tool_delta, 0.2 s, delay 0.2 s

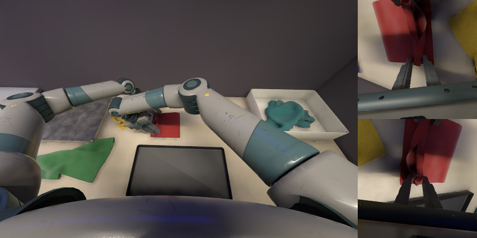R -132 653 356, 49 87 1, 87 -49 2, 27. L -135 654 494, 49 87 1, -87 49 -2, 27. Base. Camera 684, 0 83 56, 100 0 0

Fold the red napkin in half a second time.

R500479474520500500501 L500521475481501500501 B500500500
